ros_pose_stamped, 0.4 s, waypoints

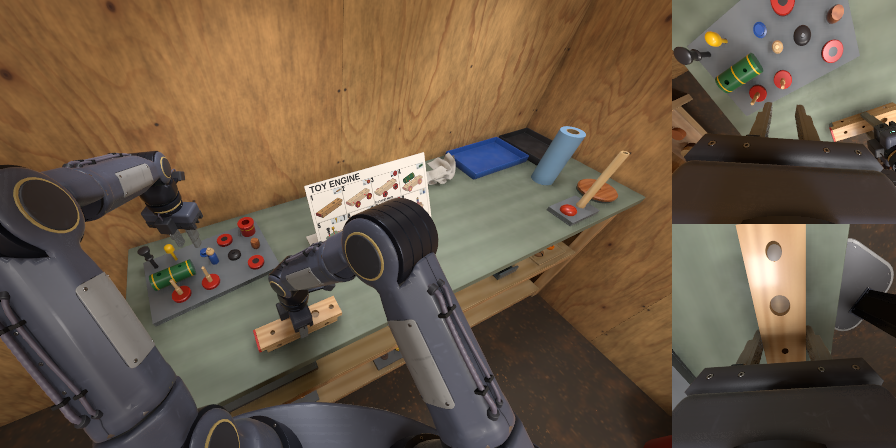R 376 135 39, 0 0 -100, -86 -50 0, 56. L 485 426 216, 0 0 -100, 2 -100 0, 33. Base. Camera 54 10 769, 69 6 -72, 9 -100 0
right_pose: {position: {x: 0.3755, y: 0.1350, z: 0.0389}, orientation: {x: 0.867, y: -0.499, z: 0.000, w: 0.002}}
right_gripper: {position: 0.0559}
left_pose: {position: {x: 0.4846, y: 0.4263, z: 0.2164}, orientation: {x: -1.000, y: -0.012, z: -0.002, w: 0.000}}
left_gripper: {position: 0.0330}
base: {forward: 0.0000, left: 0.0000, turn_left: 0.000}

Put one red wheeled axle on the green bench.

right_pose: {position: {x: 0.3749, y: 0.1350, z: 0.0615}, orientation: {x: 0.867, y: -0.499, z: 0.000, w: 0.001}}
right_gripper: {position: 0.0458}
left_pose: {position: {x: 0.4841, y: 0.4264, z: 0.2167}, orientation: {x: -1.000, y: -0.012, z: -0.002, w: 0.000}}
base: {forward: 0.0000, left: -0.0002, turn_left: -0.001}
